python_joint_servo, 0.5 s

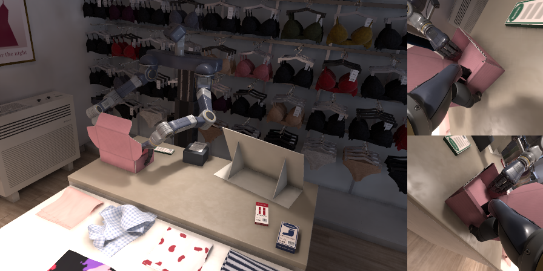R joints 23 62 -62 50 84 -70 -88, 624 -101 30, 28 1 -96, -11 99 -3, 4, tips 17 38 122, 24 58 125, 5 57 122, -12 54 121, -27 57 109. L joints 26 63 -62 49 86 -73 -93, 623 133 32, 28 -1 -96, 13 99 3, 23, tips 16 -33 123, 21 -70 125, 4 -71 125, -13 -67 122, -28 -69 109. Torso joints 610. Base. Camera 1716 939 820, -84 -36 -41, -42 90 7
right.servo_j([0.401, 1.079, -1.082, 0.870, 1.472, -1.220, -1.542])
right.gripper.move(0.004)
right.move_thumb(0.017, 0.038, 0.122)
right.move_index(0.024, 0.058, 0.125)
right.move_middle(0.005, 0.057, 0.122)
right.move_ring(-0.012, 0.054, 0.121)
right.move_little(-0.027, 0.057, 0.109)
left.servo_j([0.453, 1.092, -1.080, 0.848, 1.506, -1.275, -1.623])
left.gripper.move(0.023)
left.move_thumb(0.016, -0.033, 0.123)
left.move_index(0.021, -0.070, 0.125)
left.move_middle(0.004, -0.071, 0.125)
left.move_ring(-0.013, -0.067, 0.122)
left.move_little(-0.028, -0.069, 0.109)
torso.move(0.610)
base.move(0.000, 0.000, 0.000)

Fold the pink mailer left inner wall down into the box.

right.servo_j([0.393, 1.075, -1.083, 0.847, 1.473, -1.218, -1.558])
right.gripper.move(0.000)
right.move_thumb(0.018, 0.057, 0.115)
right.move_index(0.020, 0.040, 0.117)
right.move_middle(0.005, 0.056, 0.122)
right.move_ring(-0.012, 0.053, 0.121)
left.servo_j([0.441, 1.086, -1.076, 0.822, 1.505, -1.266, -1.642])
left.gripper.move(0.002)
left.move_thumb(0.017, -0.044, 0.120)
left.move_index(0.021, -0.059, 0.123)
left.move_middle(0.004, -0.065, 0.124)
left.move_ring(-0.013, -0.065, 0.122)
left.move_little(-0.028, -0.066, 0.109)
